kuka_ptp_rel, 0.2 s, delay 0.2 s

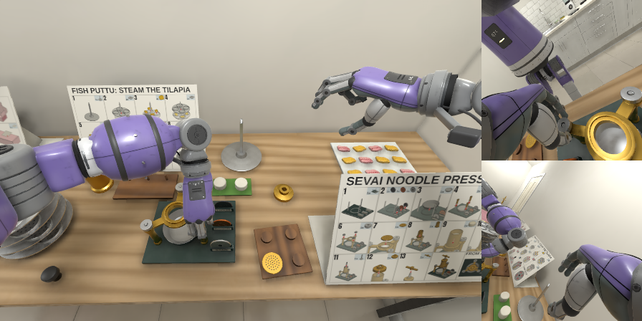R joints 33 59 -10 119 90 -52 -19, 449 -184 362, 32 38 -86, 56 66 50, 60, tips 15 10 124, 24 85 125, 7 85 125, -10 40 66. L joints 75 31 -86 88 102 -95 -115, 337 102 125, 0 0 -100, 99 15 0, 22, tips 14 -27 124, 24 -65 125, 6 -63 125, -10 -43 55. Torso joints 527. Base. Head 0 48. Camera 97 -1 621, 67 0 -74, 0 -100 0

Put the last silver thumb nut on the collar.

R: PTP_REL {A1 -0.17, A2 0.00, A3 0.11, A4 -0.23, A5 0.26, A6 0.01, A7 -0.35}
R: GRIP(59.5)
L: PTP_REL {A1 -3.17, A2 7.25, A3 2.89, A4 5.81, A5 0.58, A6 12.96, A7 17.33}
L: GRIP(33.7)
L: SET_thumb({thumb_x 0.5, thumb_y 5.6, thumb_z 0.1})
L: SET_index({index_x -0.2, index_y -4.6, index_z 0.0})
L: SET_middle({middle_x 0.0, middle_y -7.4, middle_z 0.3})
L: SET_ring({ring_x 0.0, ring_y 1.0, ring_z 2.1})
